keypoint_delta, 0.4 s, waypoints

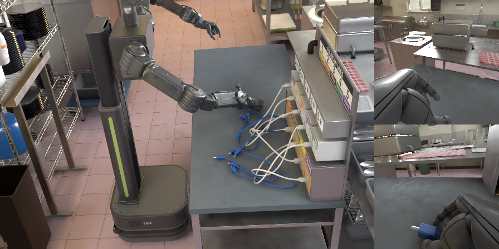R 245 1165 1894, 7 69 72, 100 0 -9, 15, tips 13 20 104, 13 58 105, 5 36 63, -8 34 55, -18 33 50. L 80 950 2283, 41 76 -50, -78 0 -63, 17, tips 13 -19 104, 13 -60 105, 5 -37 62, -8 -34 56, -18 -33 50. Base. Camera 1178, -5 55 83, 100 9 0

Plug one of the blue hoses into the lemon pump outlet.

R500501500505499500496499500t500504500i500495500m500500500r500500500l500500501 L500500500500500500500500500t500500500i500501500m500500500r500500500l500500501 B500500500
